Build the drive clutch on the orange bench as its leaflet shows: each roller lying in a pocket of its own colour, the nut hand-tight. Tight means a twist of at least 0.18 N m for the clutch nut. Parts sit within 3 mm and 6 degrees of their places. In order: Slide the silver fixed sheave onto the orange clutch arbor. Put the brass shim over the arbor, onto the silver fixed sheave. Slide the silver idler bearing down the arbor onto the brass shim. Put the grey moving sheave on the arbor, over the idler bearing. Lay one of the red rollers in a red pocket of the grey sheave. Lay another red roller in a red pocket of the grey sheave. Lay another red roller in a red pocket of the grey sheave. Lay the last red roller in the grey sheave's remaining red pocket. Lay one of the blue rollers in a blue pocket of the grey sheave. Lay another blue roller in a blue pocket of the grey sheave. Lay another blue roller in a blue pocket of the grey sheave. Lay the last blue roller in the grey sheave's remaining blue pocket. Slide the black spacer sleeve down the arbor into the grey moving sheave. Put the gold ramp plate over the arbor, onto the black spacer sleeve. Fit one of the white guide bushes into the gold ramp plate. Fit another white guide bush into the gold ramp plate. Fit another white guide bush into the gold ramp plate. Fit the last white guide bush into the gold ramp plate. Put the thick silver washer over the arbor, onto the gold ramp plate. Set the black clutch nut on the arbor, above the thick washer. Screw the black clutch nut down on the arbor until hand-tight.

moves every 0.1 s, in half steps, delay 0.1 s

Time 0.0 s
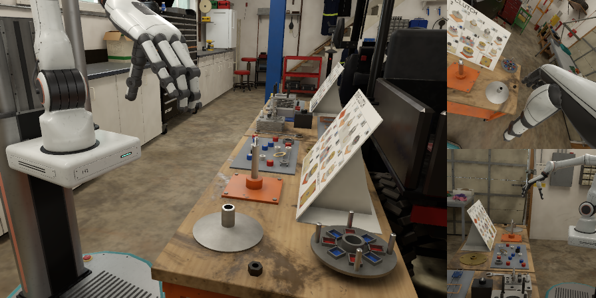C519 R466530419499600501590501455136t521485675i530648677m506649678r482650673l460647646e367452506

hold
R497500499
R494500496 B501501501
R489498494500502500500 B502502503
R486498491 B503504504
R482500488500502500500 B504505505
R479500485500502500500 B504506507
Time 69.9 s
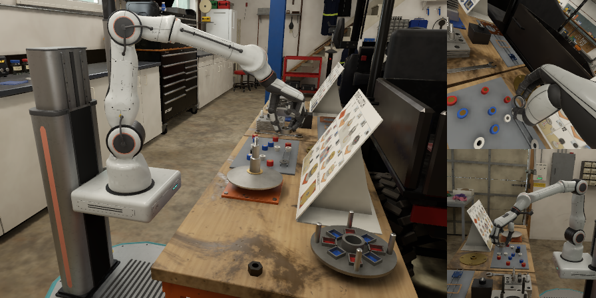C519 R553580549505600502595495531038t522536677i534594678m509596678r485561580l469560572e422496519

R467468425499516503500
R470468426499516503500
R469468424496518502500
R469468424496518502500
R469468424498516501500
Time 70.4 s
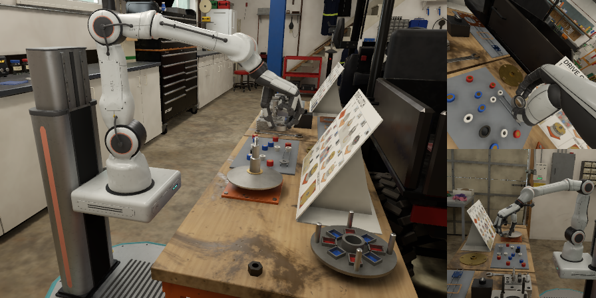C519 R546572531505600502598495517038t522536677i534594678m509596678r485561580l469560572e409496518

R471468423498516501500
R470468426498518501500
R470468426497518503500
R470468426497516503500
R472468425498516501500
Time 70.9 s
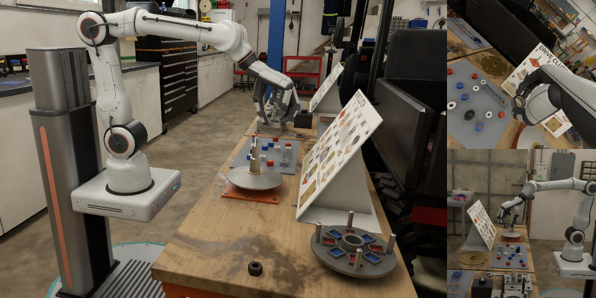C519 R537562509505600501600495499038t522536677i534594678m509596678r485561580l469560572e400497520

R469470424498518501500
R469476424498518501500
R468486422496516502500
R468494422497516503500
R467498423499518503500
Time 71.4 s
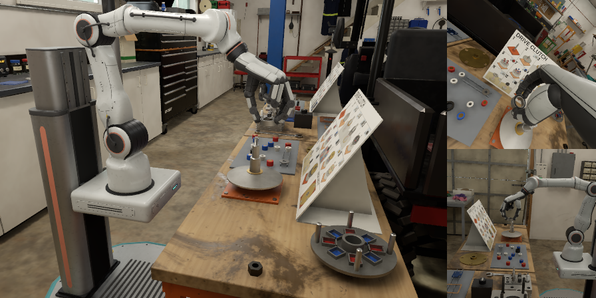C519 R529557489505600500598495484037t522536677i534594678m509596678r485561580l469560572e395498524

R466500426498518501500
R467502429498516501500
R474502439498514501500
R482502456496510502500t500518495
R487502473496506502500
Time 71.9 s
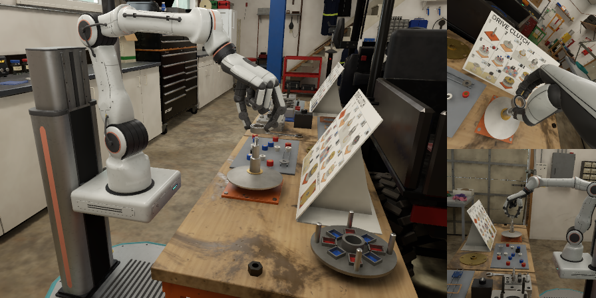C519 R521557471505600500595495469037t522536677i534594678m509596678r485561580l469560572e396498528

R494502487
hold
hold
R500498500
hold
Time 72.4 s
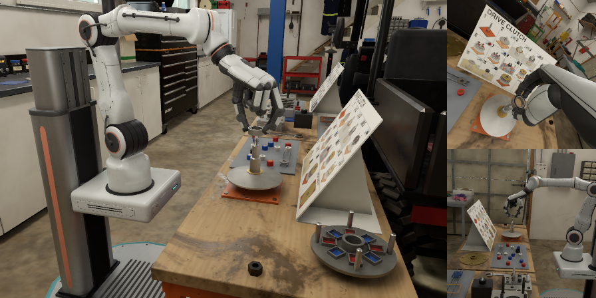C519 R520557469505600498595495468037t521537676i534594678m509596678r485561580l469560572e396498529

hold
hold
R500500500
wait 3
R499506503
R498516505
R498526505
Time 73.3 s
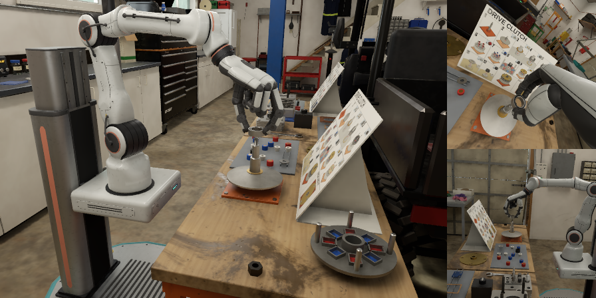C519 R520559469505600498595495468037t521537676i534594678m509596678r485561580l469560572e396498529

R498532501
R500536500
R500538500
R500536500
R499530498
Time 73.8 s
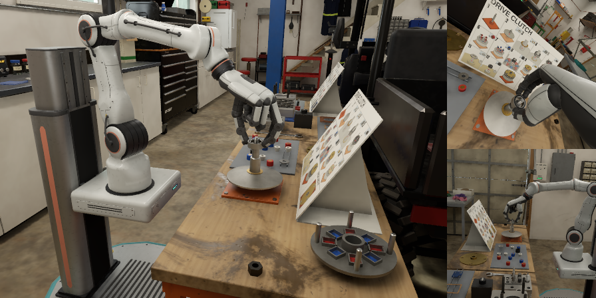C519 R520568470504600498595495468037t521537676i534594678m509596678r485561580l469560572e396498529

R497522499
R498514501
R500506500
hold
hold
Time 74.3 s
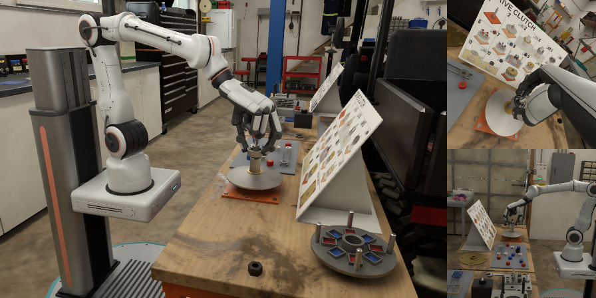C519 R520573469505600498595495468037t521537676i534594678m509596678r485561580l469560572e396498528

R498498501
hold
R500504500
R499508498
R500510500
R500508500
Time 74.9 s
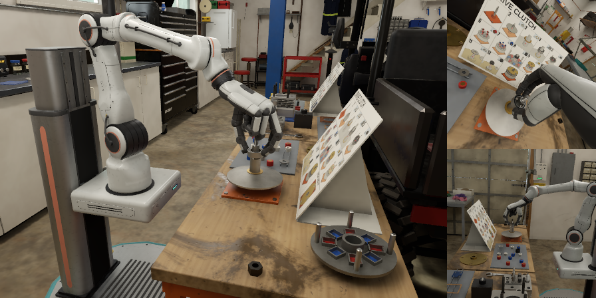C519 R520574469505600498595495468037t521537676i534594678m509596678r485561580l469560572e397498528

R498510501
R497510499
R498510501
R500510500t501517496i498491498
R498512501
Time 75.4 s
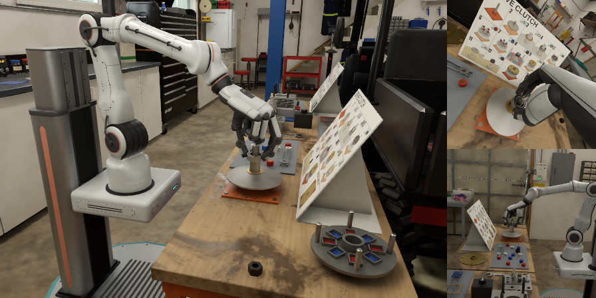C519 R520577469505600498595495468037t521537676i534595678m509596678r485561580l469560572e397498528

R498512501
R498510501
R499510498
R499510498
R498510501
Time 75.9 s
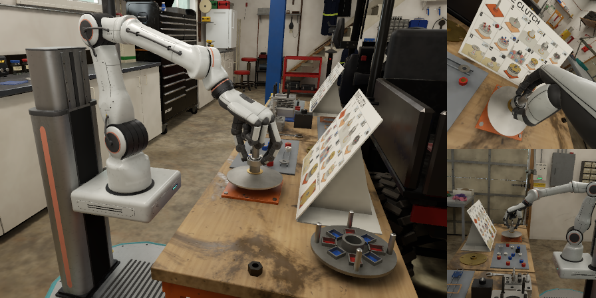C519 R520580469505600498595495468037t521537676i533595678m508596678r485561580l469560572e397498528

R498510501
R500510500
R499510498
R497508499
R498508501
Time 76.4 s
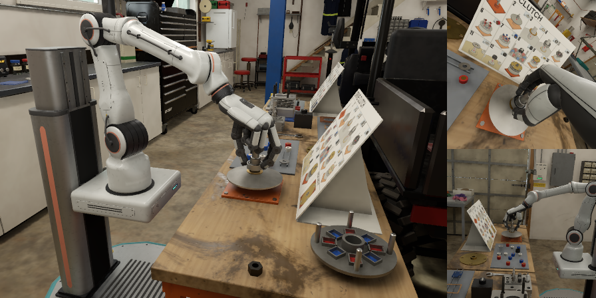C519 R520583469505600498595495468037t521537676i533595678m508596678r485561580l469560572e398498527

R500510500
R499512498
R498510501
R498506501
R500498500
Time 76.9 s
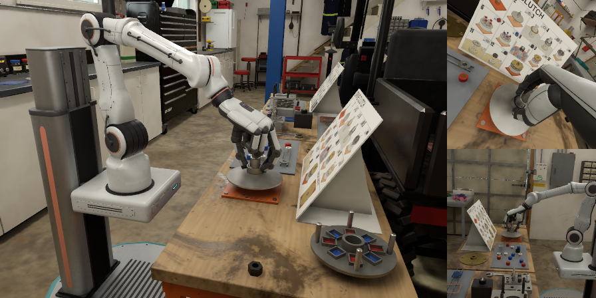C519 R520585469505600498595495468037t521537676i533595678m508596678r485561580l469560572e399498527

hold
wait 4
Rt502516497
R497500499t501508499i499496499m500496499
Rt500500499i500501500m500501500
Rt500499500
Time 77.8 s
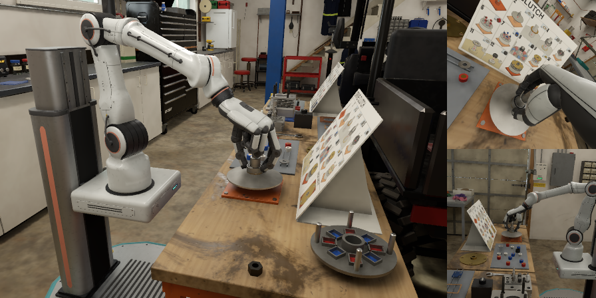C519 R520585469505600498595495468038t521536677i533595678m508597678r485561580l469560572e399498527

Rt500498500i500501500m500501500
Rt500498500i500502500m500502500
R500500500t500497500i500503500m500503500
Rt500495500i500508500m500506500r500497504l500499502
Ri500506500r500497509l501497507
Rl501498505
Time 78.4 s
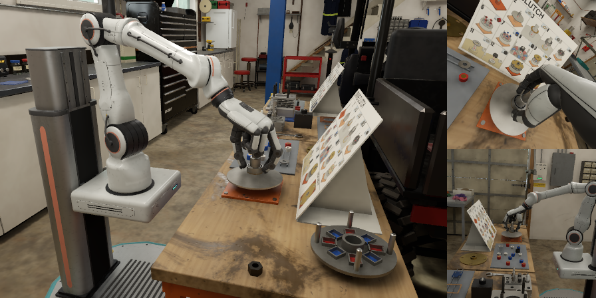C519 R520585469505600498595495468050t521531676i534602678m508603678r485559582l468559573e399498527

Rl501498507
R500490500r500500503l501499506
R500476500r500500503
R500456500r500500503
R499440498r500500503l501500502
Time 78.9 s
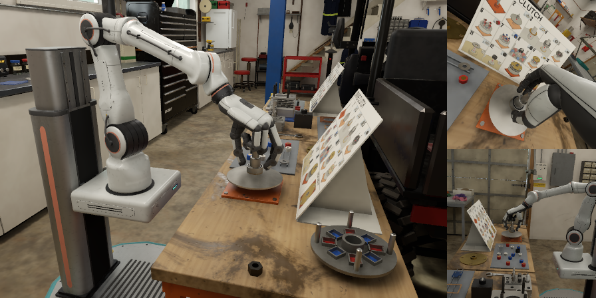C519 R520582469505600498595495468054t521529676i534604678m508605678r485558591l470556583e398498528

R497432499
R500430500r500500502
R500434500
R500440500
R499452498
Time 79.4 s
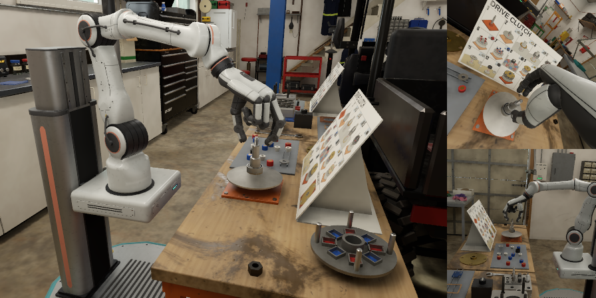C519 R520564469505600498595495468054t521529676i534604678m508605678r486557594l470556585e396499529

R502464499
R502480499
hold
hold
hold
Rt500496501i500506500m500501500
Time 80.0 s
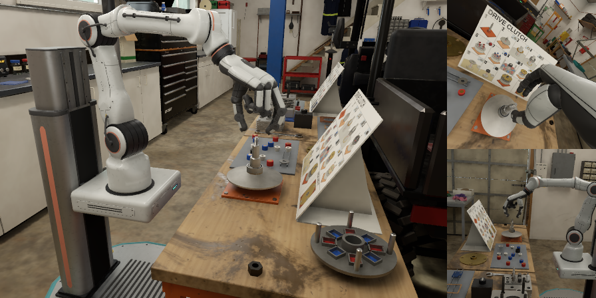C519 R520558469505600498595495468054t521529676i534604678m508605678r486557594l470556585e396498529

Rt500475502i500529497m500517499r500500504l500499502
Rt499449495i499552488m500539494r497519543l500500525
Rt500434480i497567473m498566478r494570565l494533559
Rt501447475i496547476m497559474r496618543l488595550
Rt499469479m497536480r497600509l485620503
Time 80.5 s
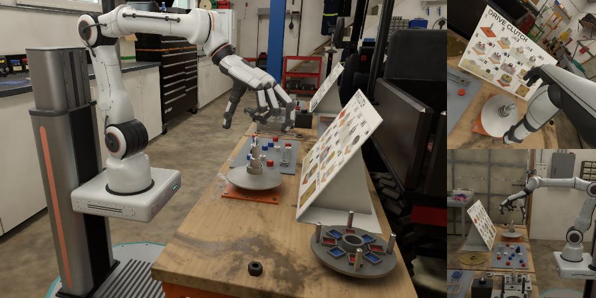C519 R520558469505600498595495468136t521468667i532668660m508659666r481598654l467569633e396498529

R497498499t500487487i499510491m499514490r503553488l492583476
Ri500505495m500506495r502519491l498534473
Rr502511493l500510488
R500500496501502502500t500504502i500496505m500496505r500501502l502497503
R502500477501504502500t500509507i500490511m500489511r500491510l504489512
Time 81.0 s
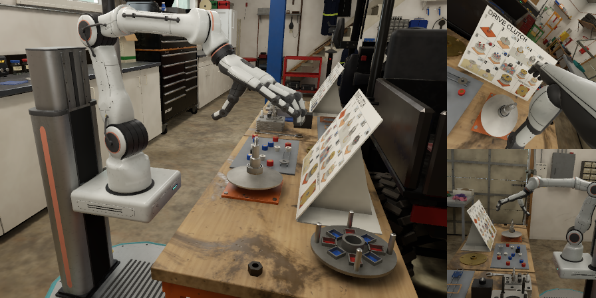C519 R520558469505600498595495468136t521448649i530684647m506685649r482684645l456679617e396498529

R504502456500508500500t500512512i500489512m500488512r500488512l504488513
R505504434500512500500t500512511i500488512m500488511r500488511l501494506
R506502418501514502500t500510507i500488510m500489509r500495505l500497503
R508502413501514502500t500510505i500494505m500495504r500495504
R510502412501516502500t500506504i500498501m500500499r500496503
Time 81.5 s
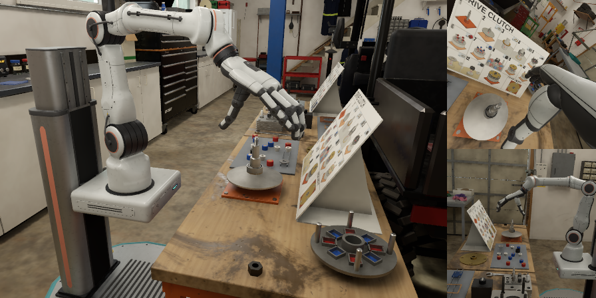C519 R522558453503600500591497459136t521464663i530667665m506666666r482669660l460662635e404497526

R509502414499516503500t500500501i500496502m500499500r500496503
R508502413498516501500t500493497i500498502m500498503
R508502413498516501500t500496497m500497503
R509504414498516501500t500501499
R515504418498514501500t500504502
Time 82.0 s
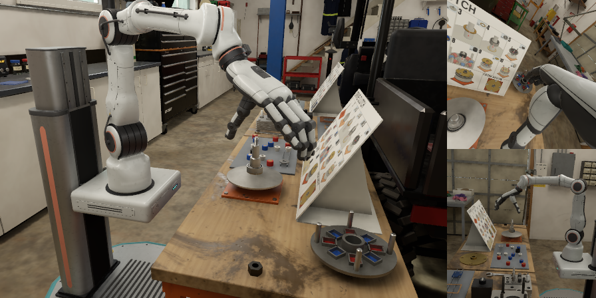C519 R524559429501600501584500446136t522464663i530664667m506664668r483665663l460662635e418496515

R522506424498512501500t500504502i500498500m500499500
R540510433498510501500t500499500i500500499m500501500
R556516445498508501500t500501501i500500499m500501500
R569518455497506499500i500501500
R573520457497504499500t500502501
